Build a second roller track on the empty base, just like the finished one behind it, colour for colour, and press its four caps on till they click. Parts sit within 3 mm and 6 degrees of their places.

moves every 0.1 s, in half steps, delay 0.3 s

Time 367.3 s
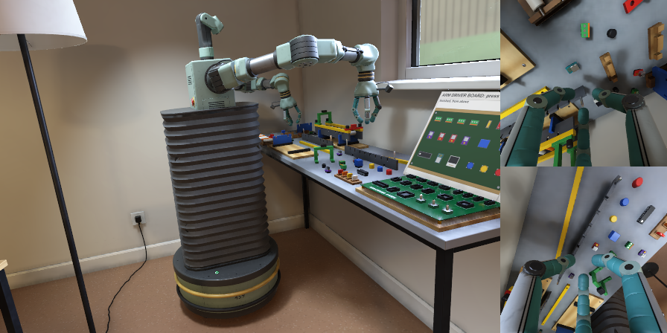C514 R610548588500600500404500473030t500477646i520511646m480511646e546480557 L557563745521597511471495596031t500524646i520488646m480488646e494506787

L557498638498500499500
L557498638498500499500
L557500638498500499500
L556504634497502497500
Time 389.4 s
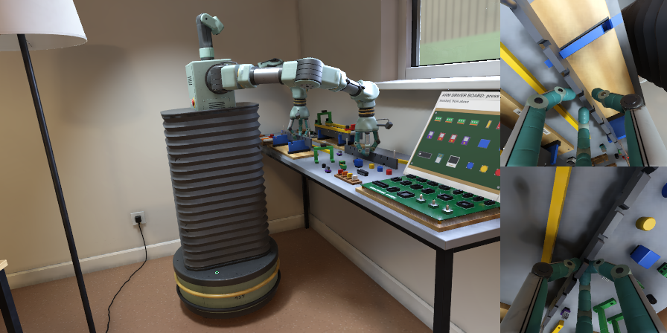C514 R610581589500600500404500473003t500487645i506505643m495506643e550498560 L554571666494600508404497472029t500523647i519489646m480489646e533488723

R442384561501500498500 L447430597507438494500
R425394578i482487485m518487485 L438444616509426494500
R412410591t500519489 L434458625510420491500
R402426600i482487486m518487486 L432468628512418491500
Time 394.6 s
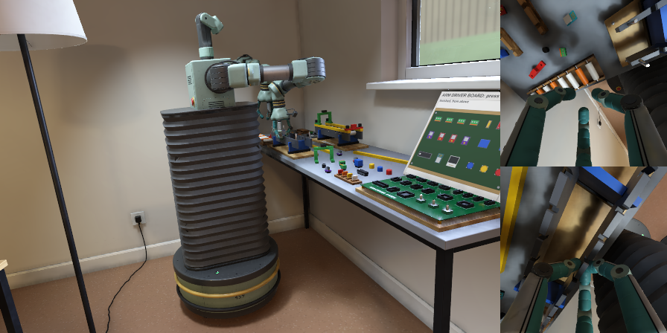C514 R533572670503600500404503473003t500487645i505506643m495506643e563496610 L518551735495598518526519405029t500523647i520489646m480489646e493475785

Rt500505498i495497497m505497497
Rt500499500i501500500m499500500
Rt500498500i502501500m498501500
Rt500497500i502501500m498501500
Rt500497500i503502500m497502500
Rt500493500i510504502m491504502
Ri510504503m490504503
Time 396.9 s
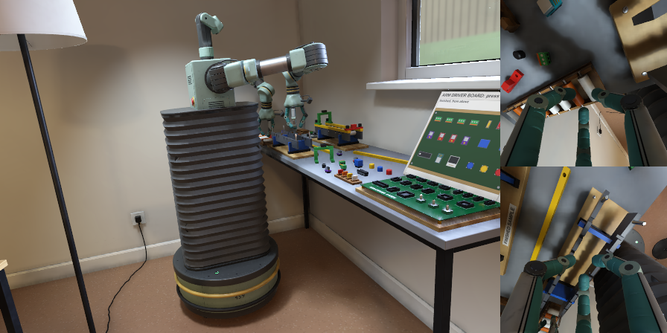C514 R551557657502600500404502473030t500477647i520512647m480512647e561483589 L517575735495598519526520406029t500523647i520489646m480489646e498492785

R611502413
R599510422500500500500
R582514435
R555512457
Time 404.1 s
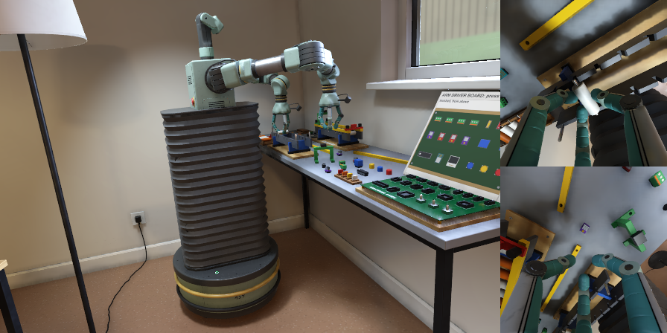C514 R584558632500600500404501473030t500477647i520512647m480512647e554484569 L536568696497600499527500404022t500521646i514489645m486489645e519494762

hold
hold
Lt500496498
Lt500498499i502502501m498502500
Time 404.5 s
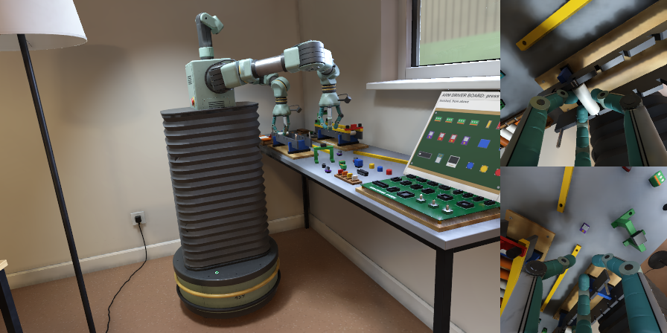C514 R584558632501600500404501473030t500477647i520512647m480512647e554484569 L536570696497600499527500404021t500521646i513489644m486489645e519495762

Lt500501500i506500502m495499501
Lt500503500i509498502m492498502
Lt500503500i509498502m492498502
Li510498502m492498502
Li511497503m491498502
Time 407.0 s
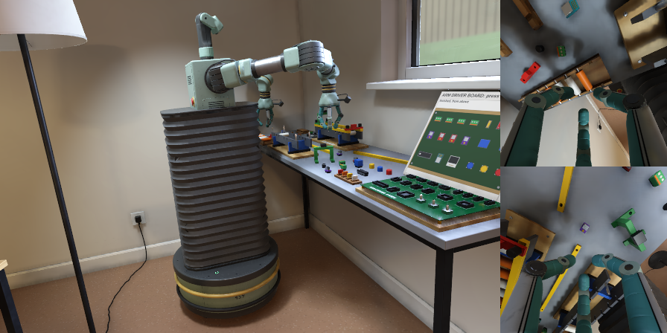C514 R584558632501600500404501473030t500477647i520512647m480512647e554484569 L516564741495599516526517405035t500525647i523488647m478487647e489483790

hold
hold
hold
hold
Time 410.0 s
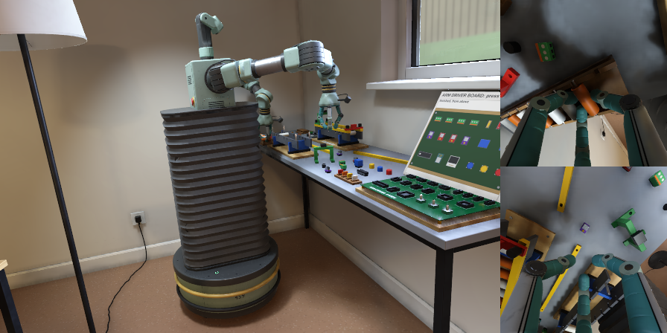C514 R584558632501600500404501473030t500477647i520512647m480512647e554484570 L515584744495598519526519405019t500520646i512489644m488489644e490497790

hold
Lt500492497i499509498
hold
L498496499i501509499m500508499
L499482498t500493497i502508499m498507499
L499462498t500494498i503507500m497507500
L500432494498500499500t500495498i498504499m501504499
L503404489m501503499
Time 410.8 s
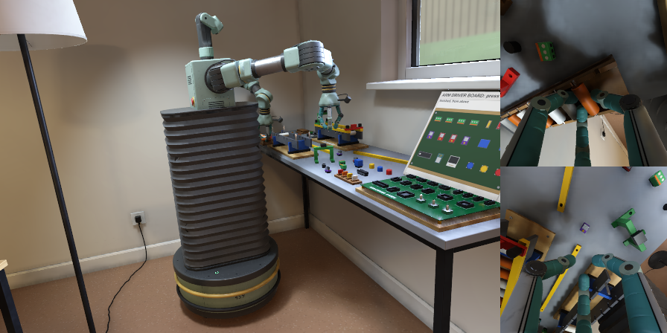C514 R584558632501600500404501473030t500477647i520512647m480512647e554484570 L515583744495598519526519405020t500520646i513489645m487490645e490497790

L508382475494500500500i499502499
L515370457493500498500t500494498m500502499
L525376429491500498500
L535390406489500499500
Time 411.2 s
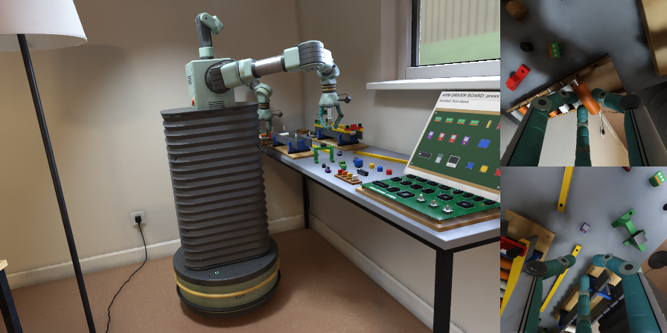C514 R584558632501600500404500473030t500477647i520512647m480512647e554484569 L515574743496598518526518405020t500522647i512490645m487490645e489492791

L544414385489500499500m500502500
L553436370489500497500t500495498i500503500
L554458360489498497500
L557476355487498497500
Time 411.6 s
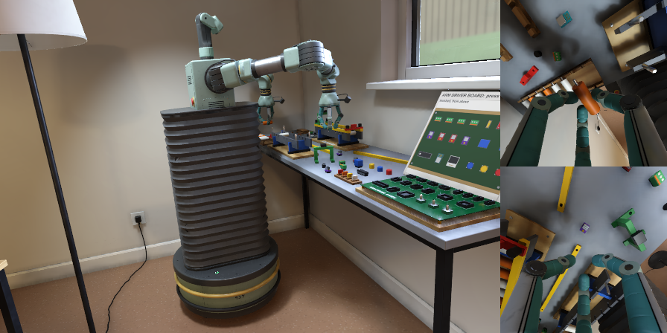C514 R584558632501600500404501473030t500477647i520512647m480512647e554484569 L519556732497599513526513404020t500522647i513490645m487490644e492482788

L556494353487498497500
L557512357487500497500
L552540366489500497500
L545564382489500497500
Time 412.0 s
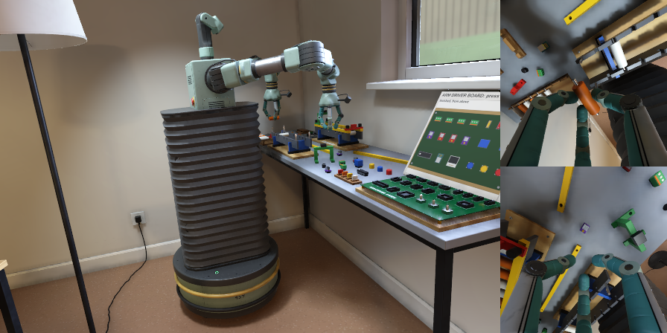C514 R584558632500600500404500473030t500477647i520512647m480512647e554484570 L528550712498600508527508404021t500522647i513490645m487490645e507479775

L531580415
L517580448493500498500
L506558478
L500534492
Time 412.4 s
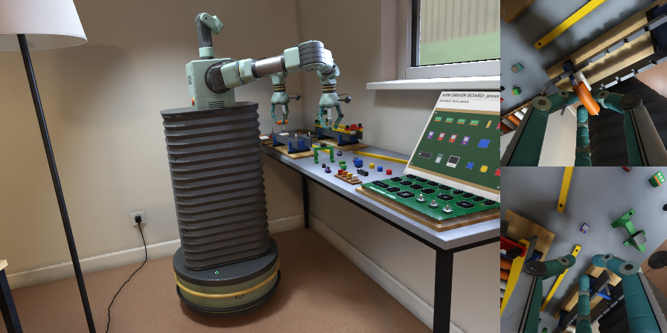C514 R584558632501600500404501473030t500477647i520512647m480512647e554484570 L536556691499600502527502404021t500522647i513490645m487490645e520484759

hold
hold
hold
hold
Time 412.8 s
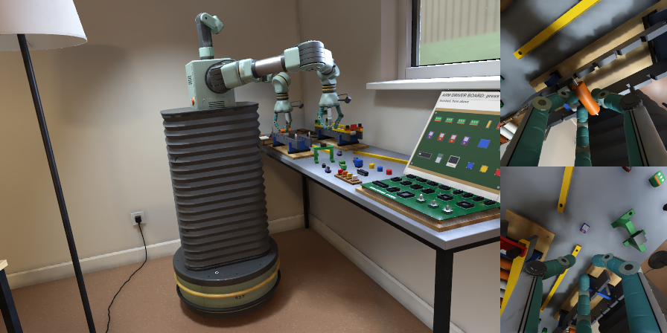C514 R584558632501600500404501473030t500477647i520512647m480512647e554484569 L538565687500600500527500404021t500522647i513490645m487490645e524492754

hold
hold
L497496503
L497496505
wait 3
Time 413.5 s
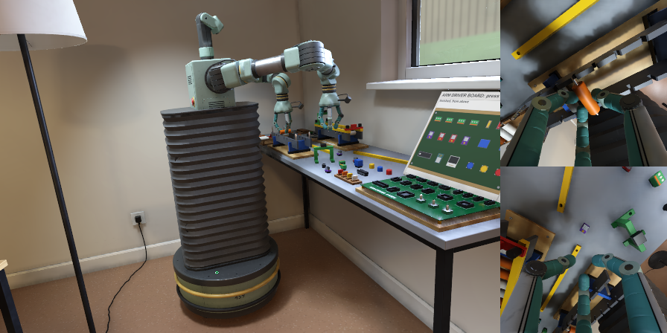C514 R584558632500600500404501473030t500477647i520512647m480512647e554484569 L538565687500600500527500404021t500522647i513490645m487490645e524493754

hold
L499504502
L499512502501502502500
L499518502
L501520502
L500520500
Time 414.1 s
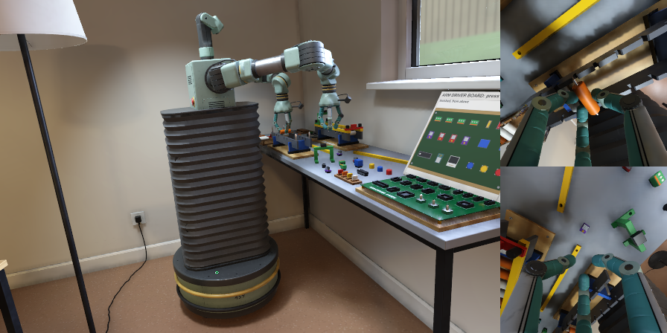C514 R584558632500600500404501473030t500477647i520512647m480512647e554484569 L538565687500600500527500404021t500522647i513490645m487490645e524493754

L498518501
L498514501
hold
hold
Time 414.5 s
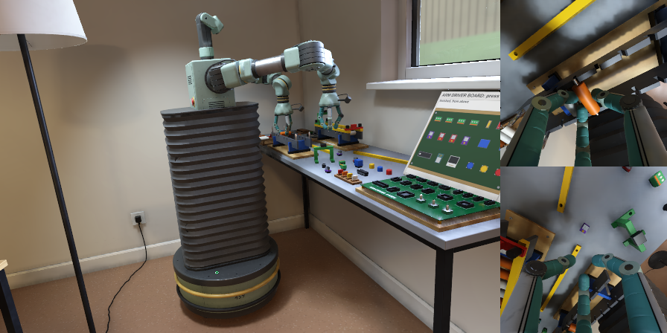C514 R584558632500600500404501473030t500477647i520512647m480512647e554484569 L538568687499600500526500403021t500522647i513490645m487490645e524495754

hold
Li501503499m499502500
Lt500497499i503502500m497501501
Lt500501499i507499501m494499501
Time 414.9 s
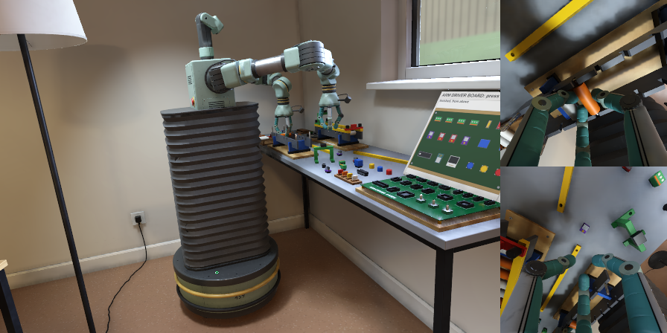C514 R584558632501600500404501473030t500477647i520512647m480512647e554484569 L538570687499600500526500403020t500522647i512490645m487490645e524496754

Lt500503500i509498502m491498502
Lt500503500i510498502m491498502
Li511497503m490497502
Li512497503m489497502
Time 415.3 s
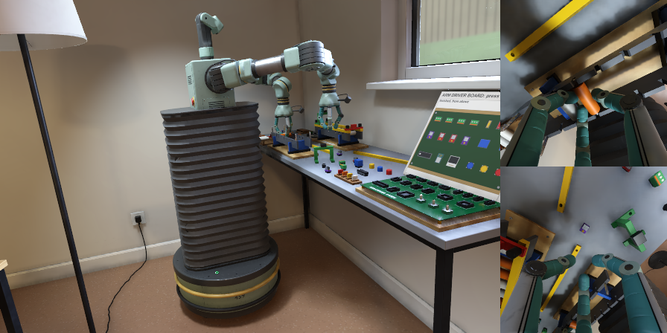C514 R584558632501600500404501473030t500477647i520512647m480512647e554484569 L538570687499600500526501403022t500523647i513490645m486489645e524496754

Li513497503m488497503
L496498501i514497503m488497503
L497488503i515497504m487497504
L497470503i516497504m486497504
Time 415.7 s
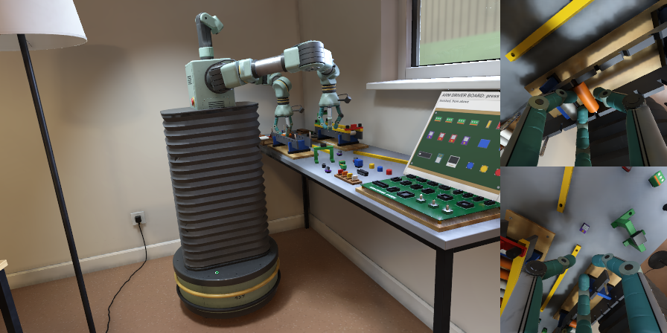C514 R584558632501600500404501473030t500477647i520512647m480512647e554484569 L538570687499600500526501403027t500525647i515489645m484488645e524496754

L499448502i515497503m486498503
L498424501i513498502
L498398501m494499501
L496382501i495501499m505501499
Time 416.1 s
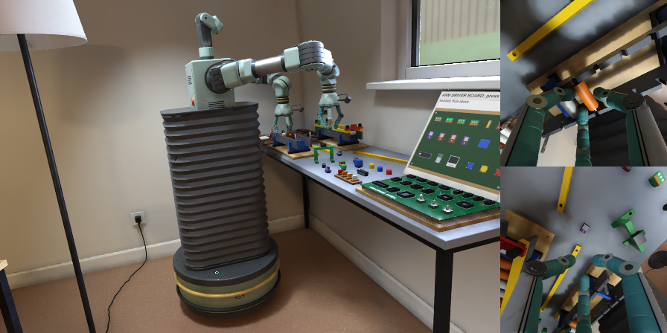C514 R584558632500600500404501473030t500477647i520512647m480512647e554484570 L538568687499600500526501403034t500525647i521487646m479487646e524495754

L496384501i490501499m508501499
L496398501
L496430501i495501499m504501499
hold
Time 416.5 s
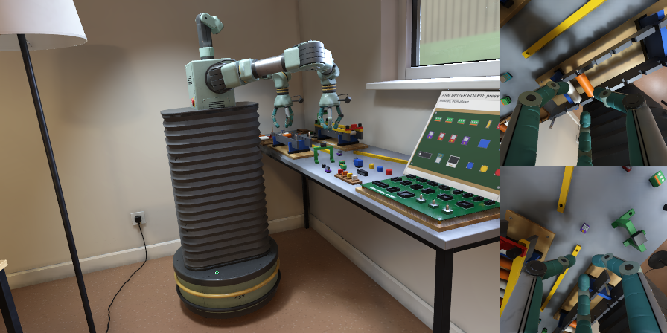C514 R584558632500600500404500473030t500477647i520512647m480512647e554484569 L538556687499600500526500403046t500525647i532486648m471486648e523486754

hold
L499492502
hold
hold
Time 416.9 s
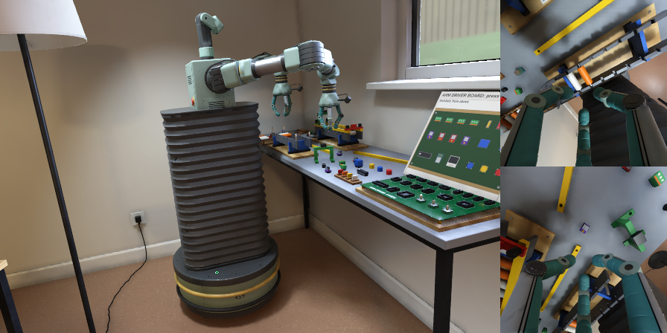C514 R584558632501600500404501473030t500477647i520512647m480512647e554484569 L538543687499600500526500403036t500526647i523487647m477487647e522477755

B500499500
B502492500
B504480500
B507465500
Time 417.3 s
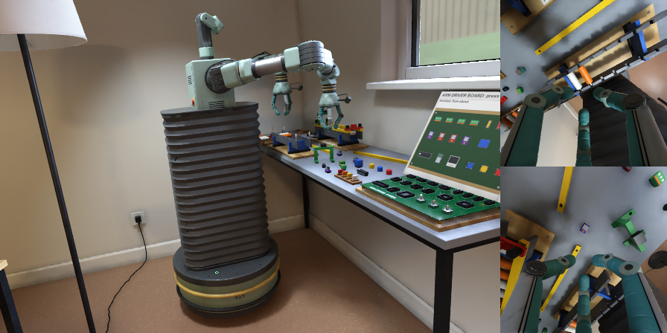C514 R584558632500600500404500473030t500477647i520512647m480512647e554484569 L538542687499600500526500403036t500526647i523487647m478487647e522477755

B509453500
B511445500
B511443500
B511445501
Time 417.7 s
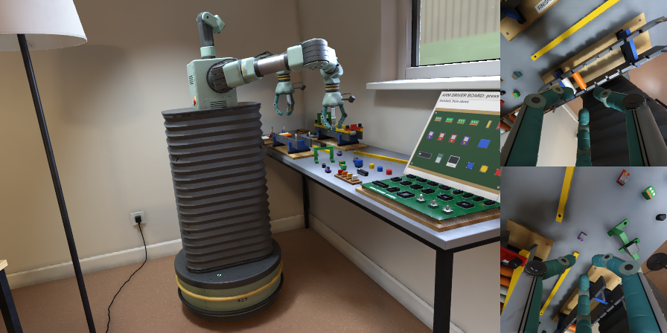C514 R588557624501600499404501473030t500477647i520512647m480512647e558484563 L542542680499600499526500403036t500526647i523487647m478487647e525477748

B510452501
B507463500
B504478500
hold
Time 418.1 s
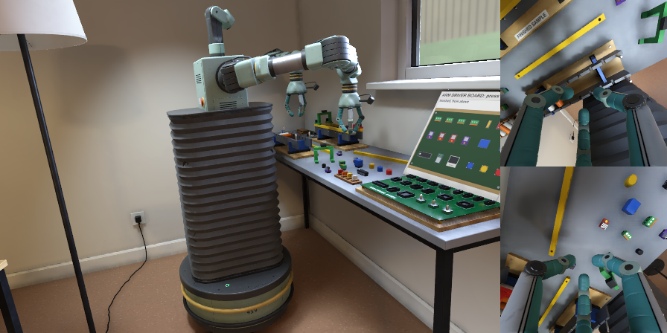C514 R600558602500600500404500473030t500477647i520512647m480512647e568484542 L554543657499600500526501403036t500526647i523487647m478487647e535477727

hold
hold
hold
hold
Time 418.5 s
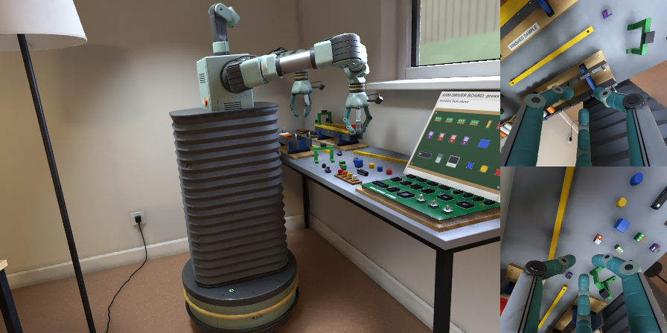C514 R603558595500600500404501473030t500477647i520512647m480512647e573483533 L557542650499600500526501404036t500526647i523487647m478487647e539477719

hold
hold
hold
hold
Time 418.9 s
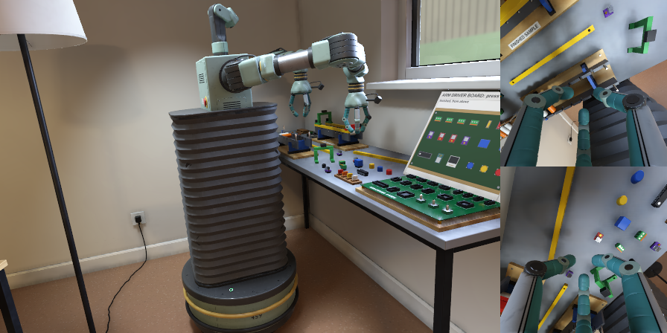C514 R603558595500600500404500473030t500477647i520512647m480512647e573484533 L557542651499600500526500403036t500526647i523487647m478487647e540477718

L480498541502500499500t500498500i499501500m501501500
L465498578t500495498i494503498m506503498
L448500615504500501500t500498500i497501500m503501500
L438500634504500501500t500497499i497502499m503502499
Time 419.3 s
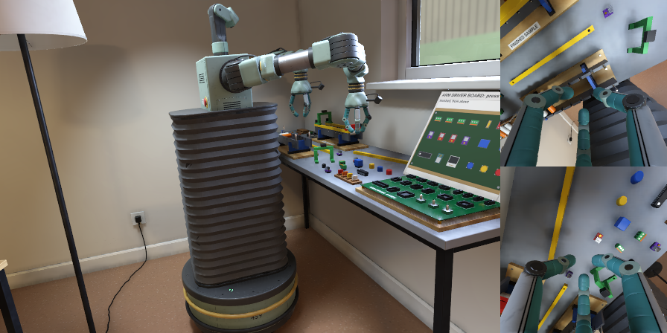C514 R603558596501600500404501473030t500477647i520512647m480512647e573484533 L557542651499600500526500403036t500525647i523487647m478487647e540477718

L434502642507500502500t500501501i501499501m499499501
L434504642507500502500i501500501m499500501
L434506642509500502500
L434506642509500502500
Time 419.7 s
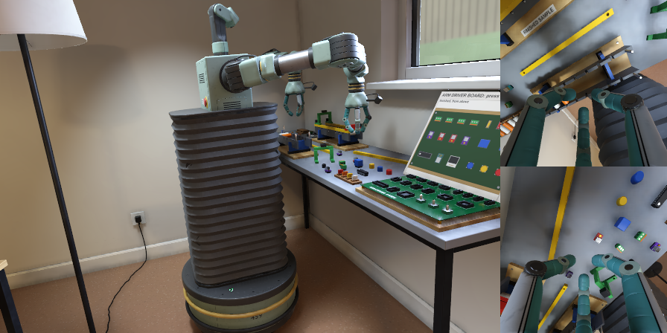C514 R603558596500600500404501473030t500477647i520512647m480512647e573484533 L550543667499600502526502404028t500522646i519489646m481489646e532476730

L434508640509500502500
L434510640509500502500
L434514640509500502500
L435518639509500502500
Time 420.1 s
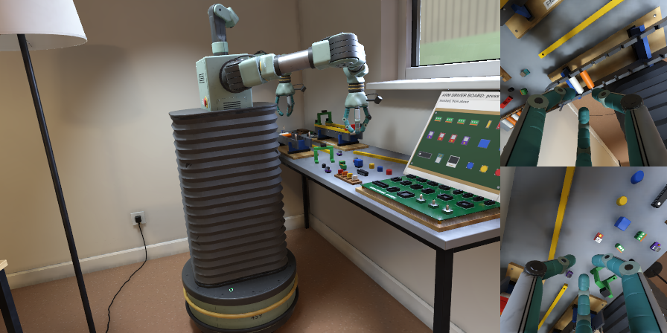C514 R603558596501600500404501473030t500477647i520512647m480512647e573484533 L540544689498600506526506404030t500523647i520489647m480489647e515476747

L435522639509500504500
L435528639509500502500
L435534637509498502500
L436540635509500502500
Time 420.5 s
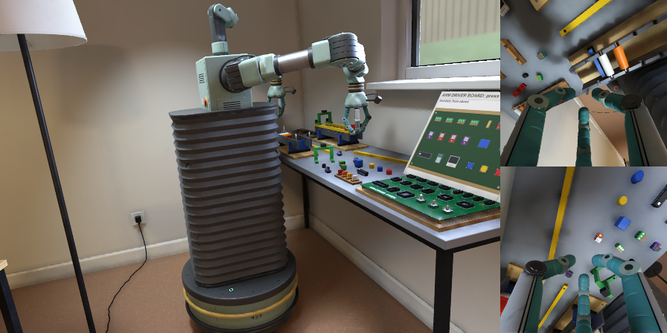C514 R603558596501600500404501473030t500477647i520512647m480512647e573484533 L531546710498599510526510404030t500523647i520489647m480489647e494477759

L439550630509500502500
L440560626509500502500
L445580614509500502500
L452594600
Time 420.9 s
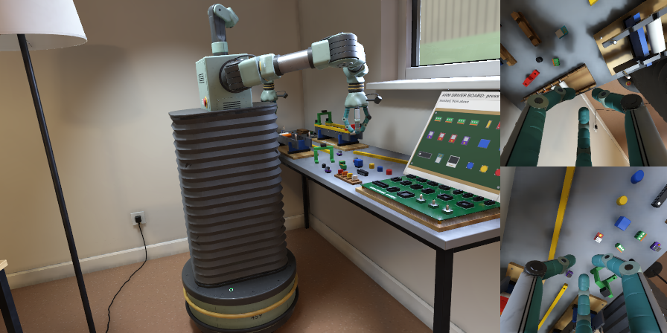C514 R603558596501600500404501473030t500477647i520512647m480512647e573484533 L521552731496599513526514405030t500523647i520489647m480489647e471483766

L466602573507500502500
L475598546
L487572522
hold
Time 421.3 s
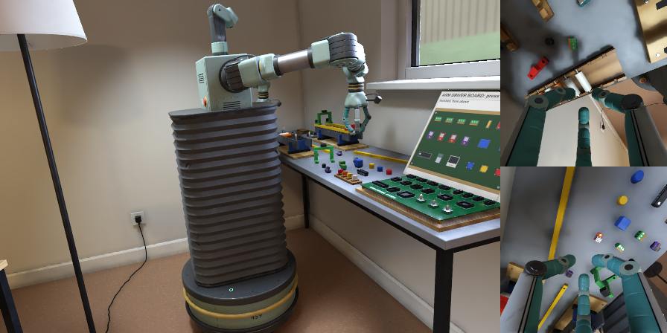C514 R603558596501600500404501473030t500477647i520512647m480512647e573484533 L514564749495598517526517405030t500523647i520489647m480489647e454491767

hold
L498502499
L498498499
hold
